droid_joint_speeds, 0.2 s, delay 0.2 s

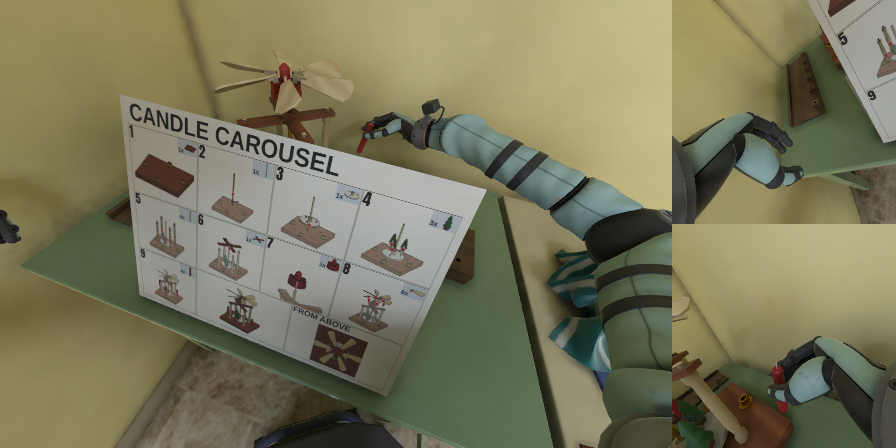R joints 75 73 -50 84 115 -26 57, 726 -236 127, 24 88 -41, 97 -26 1, 8, tips 13 27 105, 20 46 105, 5 49 105. L joints 47 119 -18 127 109 -62 60, 490 333 130, 0 1 -100, -100 7 0, 27, tips 12 -19 104, 20 -59 105, 5 -59 105. Torso joints 103. Base. Head -14 32. Camera 251 -22 393, 61 -21 -77, -23 -97 8

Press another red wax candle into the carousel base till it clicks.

[0.34, -0.78, 0.22, -0.92, 0.51, -0.80, -0.71, 1.00, 0.000, 0.000, 0.000, 0.000, 0.000, 0.000, 0.000, 0.000, 0.000, 0.00, 0.00, 0.01, 0.00, 0.00, -0.01, 0.01, 0.66, 0.000, 0.000, 0.000, 0.000, 0.000, 0.000, 0.000, 0.000, 0.000, 0.000, 0.000, 0.000, 0.00, 0.00, 0.00]
